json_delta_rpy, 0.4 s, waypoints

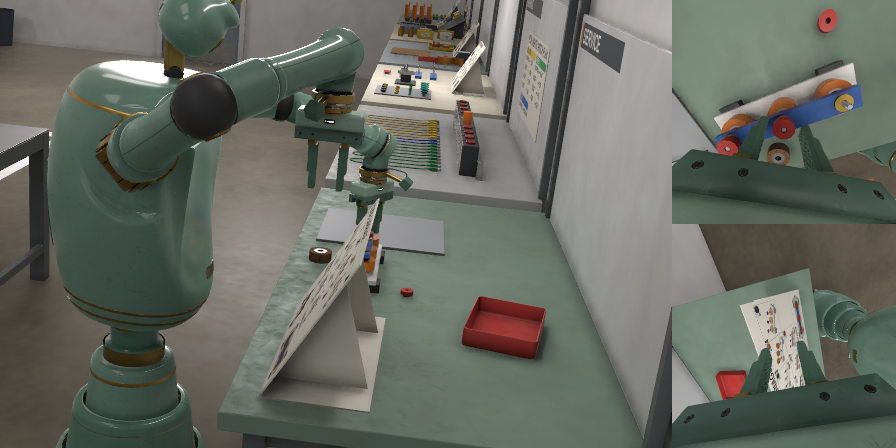R 384 -237 378, 0 0 -100, -100 4 0, 36. L 451 380 111, 0 1 -100, -58 -81 0, 44. Base. Camera 489 -1731 769, -5 95 -30, 99 8 9

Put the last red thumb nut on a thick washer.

{"right": {"position": {"x": -0.2, "y": 0.0, "z": 0.1}}, "left": {"position": {"x": 17.0, "y": -20.2, "z": 35.2}, "rotation": {"roll": -0.4, "pitch": -0.1, "yaw": 34.5}}}
